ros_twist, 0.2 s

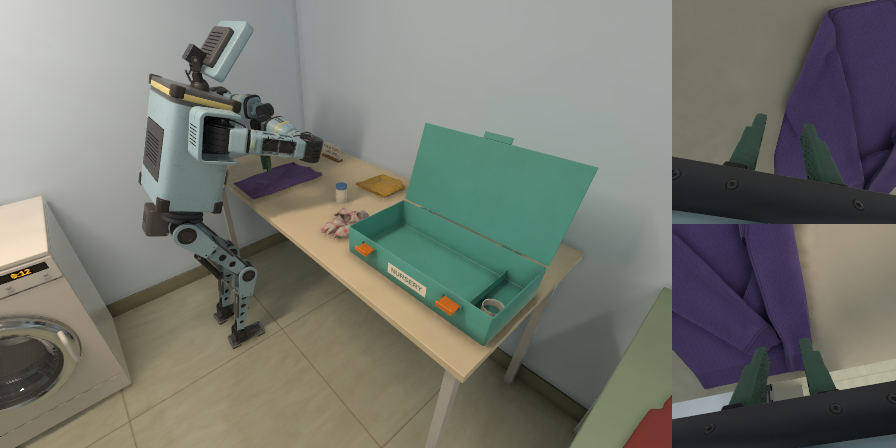R 304 -45 920, -1 -1 -100, 1 -100 1, 34. L 442 181 912, 0 1 -100, 0 -100 -1, 38. Base. Camera -323 -1409 1547, 50 67 -55, 79 -61 -2

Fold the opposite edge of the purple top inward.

right_twist: {linear: {x: -0.161, y: 0.124, z: -0.038}, angular: {x: 0.00, y: 0.00, z: 0.00}}
right_gripper: {position: 0.034}
left_twist: {linear: {x: 0.202, y: 0.002, z: -0.036}, angular: {x: 0.00, y: 0.00, z: 0.00}}
left_gripper: {position: 0.038}
cmd_vel: {linear: {x: 0.000, y: 0.000}, angular: {z: 0.00}}
